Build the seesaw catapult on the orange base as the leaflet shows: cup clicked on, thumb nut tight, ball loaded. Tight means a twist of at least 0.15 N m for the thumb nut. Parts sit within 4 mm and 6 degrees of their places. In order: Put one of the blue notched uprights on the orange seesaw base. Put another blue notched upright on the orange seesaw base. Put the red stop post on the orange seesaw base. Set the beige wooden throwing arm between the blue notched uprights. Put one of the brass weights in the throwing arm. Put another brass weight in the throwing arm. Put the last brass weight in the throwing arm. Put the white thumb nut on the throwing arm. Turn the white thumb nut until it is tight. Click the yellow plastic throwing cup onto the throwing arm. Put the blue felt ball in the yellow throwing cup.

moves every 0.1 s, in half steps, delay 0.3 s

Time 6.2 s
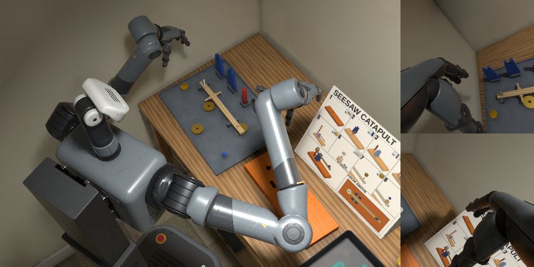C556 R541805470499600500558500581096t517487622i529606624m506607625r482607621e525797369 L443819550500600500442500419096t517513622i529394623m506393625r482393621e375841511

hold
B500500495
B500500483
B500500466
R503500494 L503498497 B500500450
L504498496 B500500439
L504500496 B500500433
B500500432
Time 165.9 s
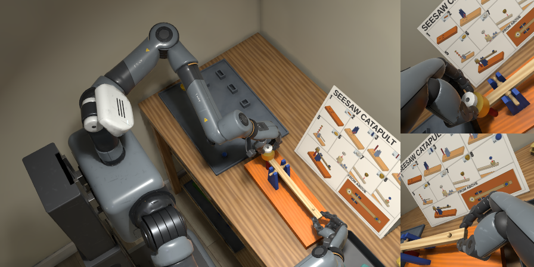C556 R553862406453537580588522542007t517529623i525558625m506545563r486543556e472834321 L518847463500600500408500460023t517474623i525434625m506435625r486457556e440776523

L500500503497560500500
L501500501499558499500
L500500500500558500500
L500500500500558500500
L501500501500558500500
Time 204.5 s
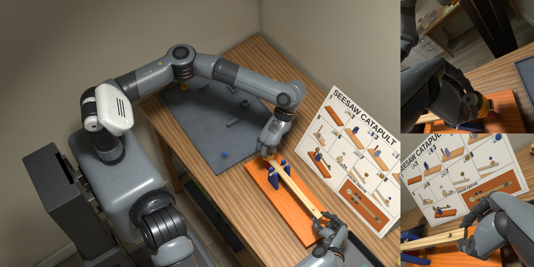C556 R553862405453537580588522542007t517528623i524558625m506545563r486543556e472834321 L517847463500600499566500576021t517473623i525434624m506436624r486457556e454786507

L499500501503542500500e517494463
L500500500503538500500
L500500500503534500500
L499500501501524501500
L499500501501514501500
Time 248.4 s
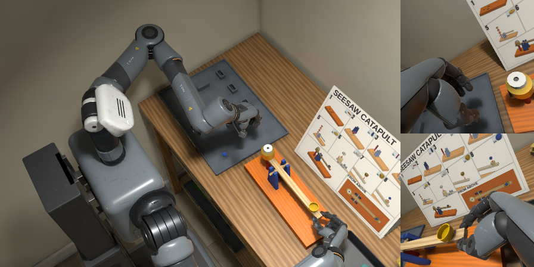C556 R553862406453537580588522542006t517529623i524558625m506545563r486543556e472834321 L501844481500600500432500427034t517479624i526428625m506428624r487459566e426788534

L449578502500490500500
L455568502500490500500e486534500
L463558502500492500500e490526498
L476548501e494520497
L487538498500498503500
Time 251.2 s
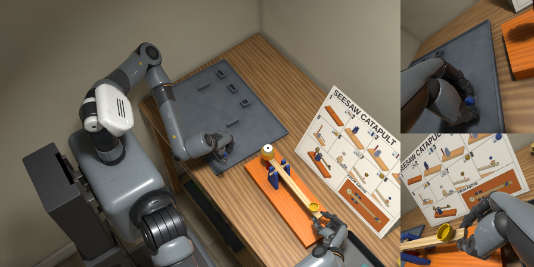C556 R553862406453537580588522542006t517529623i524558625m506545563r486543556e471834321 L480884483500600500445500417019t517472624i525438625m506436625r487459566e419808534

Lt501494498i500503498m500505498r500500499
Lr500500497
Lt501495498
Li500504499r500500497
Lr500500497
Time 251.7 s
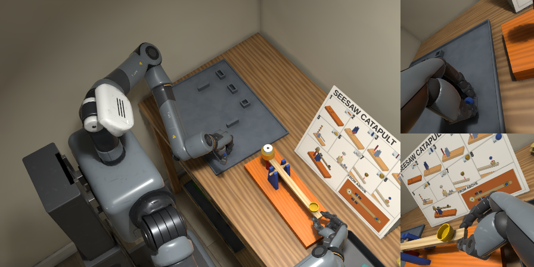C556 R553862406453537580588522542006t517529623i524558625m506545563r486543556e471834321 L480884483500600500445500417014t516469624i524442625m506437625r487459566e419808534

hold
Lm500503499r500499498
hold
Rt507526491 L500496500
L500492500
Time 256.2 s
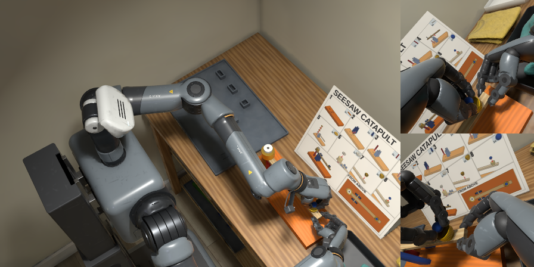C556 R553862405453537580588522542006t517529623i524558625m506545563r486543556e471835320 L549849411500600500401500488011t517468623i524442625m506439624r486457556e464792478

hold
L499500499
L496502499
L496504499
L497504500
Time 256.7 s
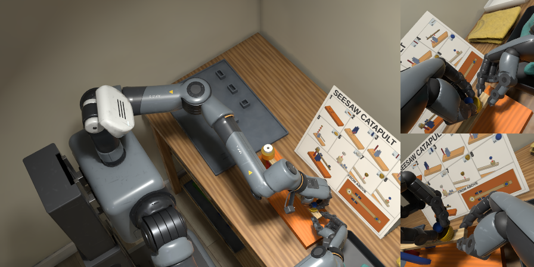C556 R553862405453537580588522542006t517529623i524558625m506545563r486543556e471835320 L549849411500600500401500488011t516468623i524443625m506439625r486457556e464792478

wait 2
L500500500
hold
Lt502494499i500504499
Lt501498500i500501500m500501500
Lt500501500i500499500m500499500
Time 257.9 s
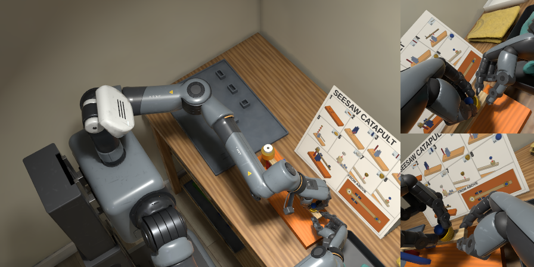C556 R553862405453537580588522542006t517529623i524558625m506545563r486543556e471835320 L549850411500600500401500488014t516470623i525441625m506437625r486457556e464792478

Li501495500r500502506
Lr500502506
Lt501500500r500501505
Lr500500504
Lm500500499
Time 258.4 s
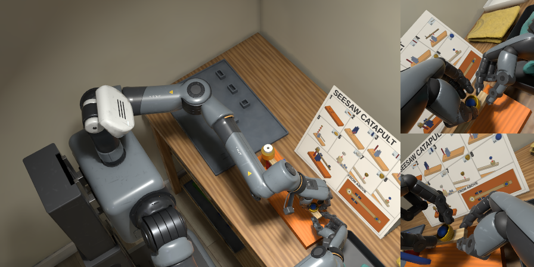C556 R553862405453537580588522542006t517529623i524558625m506545563r486543556e471835320 L549850411500600500401500488025t516474623i525433625m506433625r487459562e464792478

hold
hold
L500494500t500505500i501495499m500495500
L500486500t500510500i501489499m500489500
L500476500t500515500i501485500m500485500
L499470501t500517500i502483500m500483500
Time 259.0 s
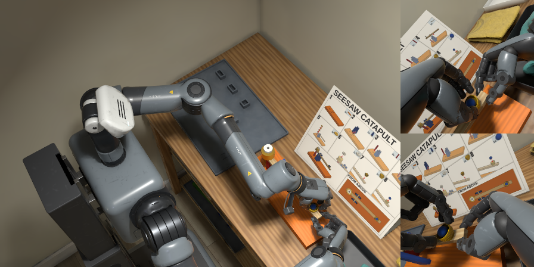C556 R553862405453537580588522542006t517529623i524558625m506545563r486543556e471835320 L549850411500600500401500488025t517474623i525433625m506433624r487460567e464792478

Rt505526490 L497466503t500513500i501487500m500487500
L496462507t500508500
L487466518500496500500
L477470531500494500500
Re500500500 L464476549500490500500e488482556
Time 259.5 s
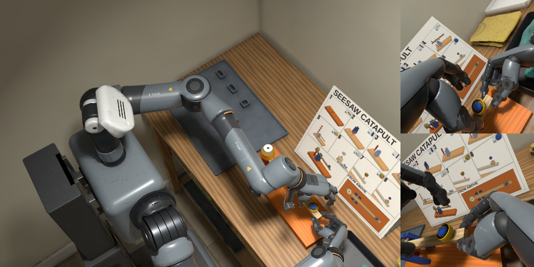C556 R553862405453537580588522542006t517529623i524558625m506545563r486543556e471835320 L548842411500600500401500488067t517494624i527411625m506411624r487460567e464790479

L453480563499486501500e481482572
L450480569500486503500
L451482570501486501500
R500498500 L451482570501486501500
L450482572501486501500
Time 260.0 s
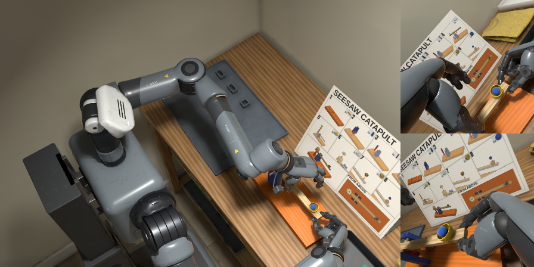C556 R553862405453537580588522542006t517529623i524558625m506545563r486543556e471835320 L539835424500600500402500480070t517497624i528410625m506410624r487460567e461785492

L448482570501486501500e461486563
L448484570500486503500
L448488570500488503500
L447492569501488501500
L447492569501488501500
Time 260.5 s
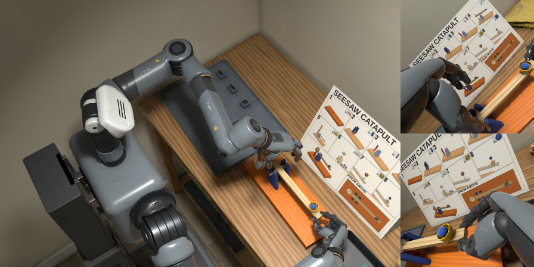C556 R553861405453537580588522542006t516529623i524558625m506545563r486543556e471835320 L525830443501600500406501467070t517497624i528410625m506410624r487460567e452783511

L447492569501488501500e444492549
L447494569500488503500e437488550
L447494569499488501500
L448494567500488500500
L453494563501490501500
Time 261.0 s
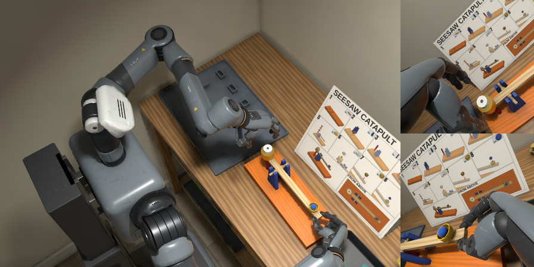C556 R553861405453537580588522542006t516529623i524558625m506545563r486543556e471835320 L510828462500600500410500456070t517497624i528410625m506410624r487460567e438782526

L464496546501492501500
L478496529501494501500
L491498514
hold
L500500500
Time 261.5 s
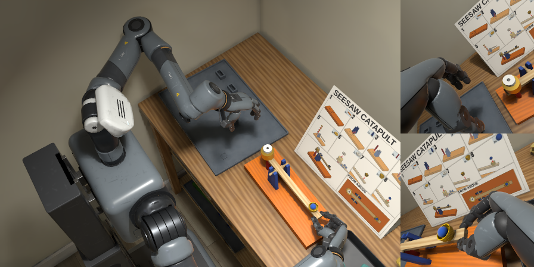C556 R553861406453537580588522542006t516529623i524558625m506545563r486543556e471835320 L498826478500600500415500448070t517497624i528410625m506410624r487460567e420781536

hold
Rt505519494i498480491
Rt502507499i500493498
Rt500499500i500501500
Rt500499500
Rt500499500i500502500
Rt500498500i500502500
Rt501495500i501507500m500500502r500499502
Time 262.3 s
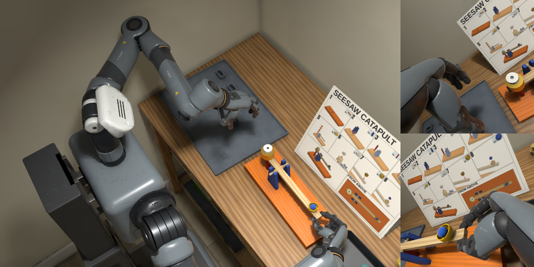C556 R553861405453537580588522542008t516527624i525559625m506545563r486543556e471835320 L498826479500600500415500447070t517497624i528410625m506410624r487460567e418781537

Rt500491500i501512500m500499505r500499505
Rt500487500i501516500m500498507r500499505
Rm500499507r500499505
Rt501496500m500500506r500499505
Rr500499505
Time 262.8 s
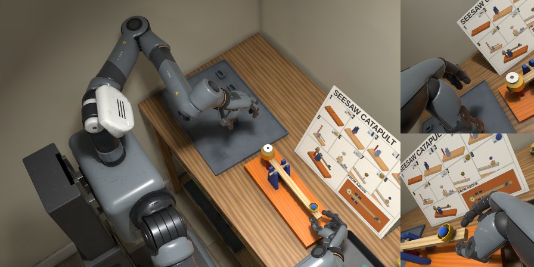C556 R553861405453537580588522542021t516520624i526570625m506544567r487542559e471834320 L498826479500600500415500448070t517497624i528410625m506410624r487460567e418781537

hold
Rm500500501
hold
R500498497
R503498494
R507496487
R509494483
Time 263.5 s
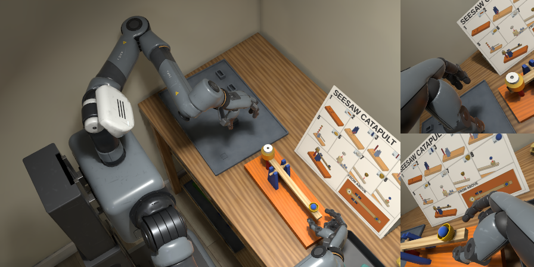C556 R553861405453537580588522542031t517514624i526579625m506544574r487541566e471834320 L498826479500600500415500448070t517497624i528410625m506410624r487460567e418781537

R510492482
R512490480
R512486478
R512480472
R512468466
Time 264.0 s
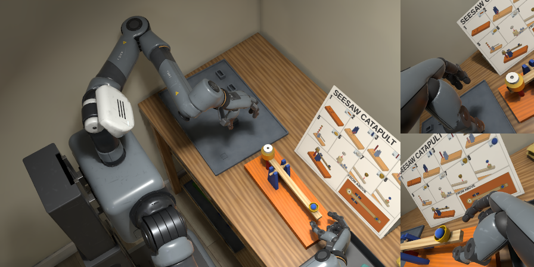C556 R555860402453537580588522542031t517514624i526579625m506544574r487541566e472834320 L498826479500600500415500448070t517497624i528410625m506410624r487460567e418781537

R513456459
R510450456
R510448456
R510450459
R510454462
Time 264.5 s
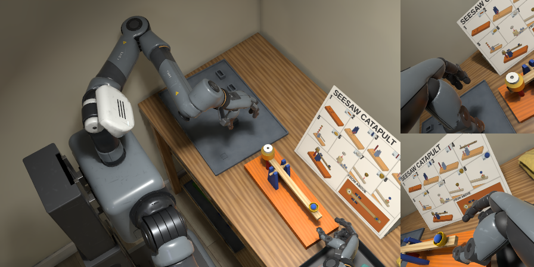C556 R559853393453537580588522542031t517514624i526579625m506544574r487541566e473831318 L498826479500600500415500447070t517497624i528410625m506410624r487460567e418781537

R507466473
R504478482
R503488492
hold
hold
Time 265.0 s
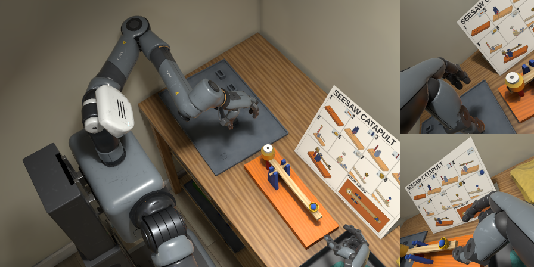C556 R561840383453537580588522542031t517514624i526579625m506544574r487541566e474826316 L498826479500600500415500448070t517497624i528410625m506410624r487460567e418781537

hold
hold
hold
hold
hold
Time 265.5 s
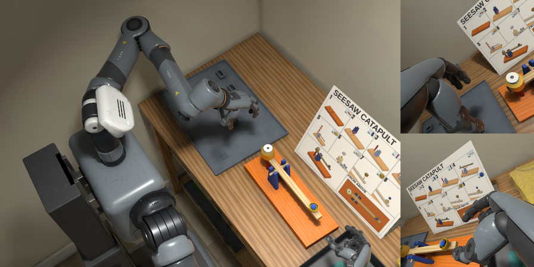C556 R562839382453537580588522542031t517514624i526579625m506544574r487541566e475825315 L498826479500600500415500447070t517497624i528410625m506410624r487460567e418781537

hold
hold
hold
hold
hold
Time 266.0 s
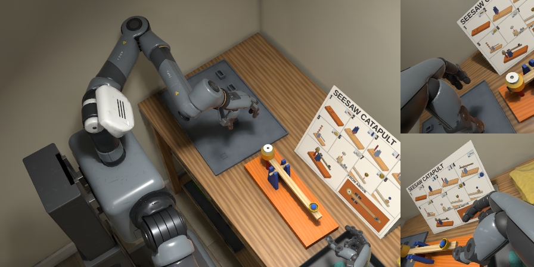C556 R562839382453537580588522542031t517514624i526579625m506544574r487541566e475825315 L498826479500600500415500447070t517497624i528410625m506410624r487460567e418781537

done
